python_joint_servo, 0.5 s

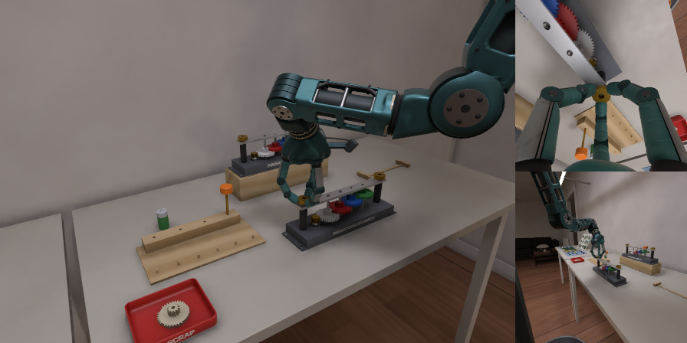R joints -40 12 84 -40 -102 -85, 396 175 906, 0 0 -100, -48 88 0, 19, tips 0 -17 150, 16 9 151, -17 10 151. Torso joints 836. Base. Camera -151 546 1257, 83 -39 -40, -44 -90 -3
arm.servo_j([-0.701, 0.206, 1.473, -0.701, -1.780, -1.487])
arm.gripper.move(0.019)
arm.move_thumb(0.000, -0.017, 0.150)
arm.move_index(0.016, 0.009, 0.151)
arm.move_middle(-0.017, 0.010, 0.151)
torso.move(0.836)
base.move(0.000, 0.000, 0.000)

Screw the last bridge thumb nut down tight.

arm.servo_j([-0.681, 0.278, 1.376, -0.652, -1.947, -1.238])
arm.gripper.move(0.027)
arm.move_thumb(0.000, 0.013, 0.131)
arm.move_index(-0.023, -0.013, 0.116)
arm.move_middle(0.022, -0.013, 0.115)
